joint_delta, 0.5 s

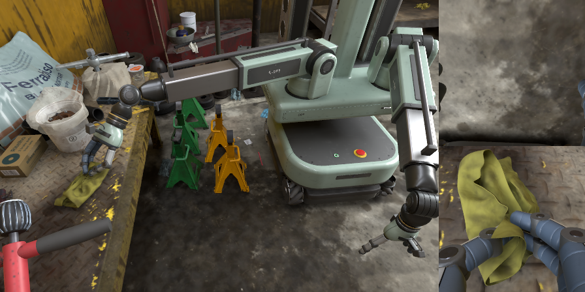R joints 73 91 210 34 -48 39, 381 -899 473, 59 -52 -61, -60 -79 9, 0, tips 0 -5 144, 12 7 145, -12 10 147. L joints -20 72 157 0 -72 110, 566 -18 196, 0 0 -100, 0 -100 0, 126, tips 0 75 145, 12 -74 147, -12 -74 147. Torso joints 106. Camera 916 -546 1024, -73 3 -68, 8 100 -4

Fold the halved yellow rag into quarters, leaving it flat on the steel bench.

R471509496377512476500t500503498i500496499m500499500
